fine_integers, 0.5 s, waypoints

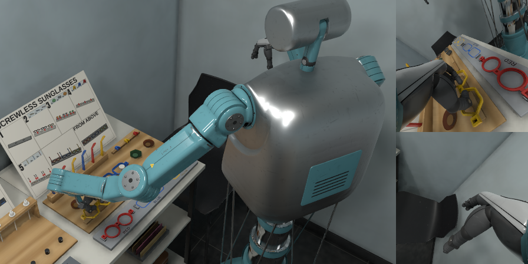R 485 -201 309, 0 0 -100, 100 0 0, 96, tips 15 -12 123, 21 106 124, 4 106 125. L 272 543 40, -5 -5 -100, -46 89 -2, 11, tips 18 -28 107, 18 -63 108, 6 -44 66. Base. Camera -757 772 1264, 66 -38 -65, -45 -89 7
48529,-20108,30885,-22210,-22218,2,9600,1502,-1191,12311,2122,10562,12426,404,10615,12531,27197,54339,4001,7299,-29953,571,1063,1770,-2798,10746,1757,-6334,10843,625,-4389,6644,0,0,0

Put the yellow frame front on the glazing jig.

48527,-20107,30883,-22210,-22219,3,9600,1501,-1190,12311,2123,10560,12426,403,10614,12531,27936,50988,3963,7289,-29919,537,0,1854,-3822,10235,1982,-5175,10265,625,-4390,6297,-1,-3,-3
